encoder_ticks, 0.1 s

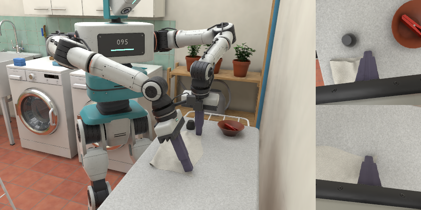R joints 94 3 -114 52 -71 49 -2, 648 36 897, 28 30 -91, 73 -68 0, 0. L joints 102 32 -116 93 102 -82 11, 453 203 896, -15 14 -98, 71 71 0, 0. Torso joints 372. Camera 1225 -338 1345, -85 40 -35, 42 91 1
3116,2077,748,2636,1244,2611,2029,0,3209,2416,730,3101,3213,1114,2170,0,372

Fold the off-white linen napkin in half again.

3111,2078,747,2630,1244,2614,2022,0,3210,2417,730,3102,3212,1113,2169,0,372
